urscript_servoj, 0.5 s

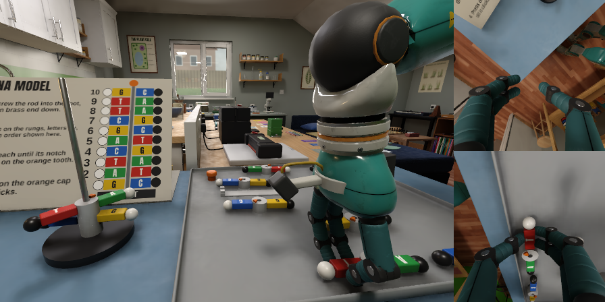R joints 90 78 -89 138 -101 79 -81, 313 -249 27, -4 -13 -99, 96 -29 0, 11, tips 0 -14 145, 12 14 146, -12 14 146. L joints 108 85 -66 97 -72 106 -115, 464 333 291, 0 1 -100, -91 -42 0, 30, tips 0 24 145, 12 -23 147, -12 -23 147. Torso joints 449. Base. Head -24 15. Camera 191 -38 220, 88 -39 -26, -40 -91 0
servoj([1.5772, 1.3552, -1.5522, 2.4124, -1.7580, 1.3801, -1.4115]) # right
rq_move(233) # right
set_thumb([0.000, -0.014, 0.145]) # right
set_index([0.012, 0.014, 0.146]) # right
set_middle([-0.012, 0.014, 0.146]) # right
servoj([1.8877, 1.4784, -1.1587, 1.6859, -1.2546, 1.8466, -2.0116]) # left
rq_move(195) # left
set_thumb([0.000, 0.024, 0.145]) # left
set_index([0.012, -0.023, 0.147]) # left
set_middle([-0.012, -0.023, 0.147]) # left
set_torso([0.449])
set_base([0.000, 0.000, 0.0000])
set_head([-0.4158, 0.2623])

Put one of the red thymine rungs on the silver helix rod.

servoj([1.7955, 1.3612, -1.4452, 2.3485, -1.4456, 1.4988, -1.2654]) # right
rq_move(255) # right
set_thumb([0.000, 0.010, 0.132]) # right
set_index([0.012, -0.004, 0.138]) # right
set_middle([-0.012, -0.004, 0.138]) # right
servoj([1.8949, 1.4811, -1.1552, 1.6852, -1.2531, 1.8518, -2.0115]) # left
set_torso([0.447])
set_base([0.000, 0.000, -0.0001])
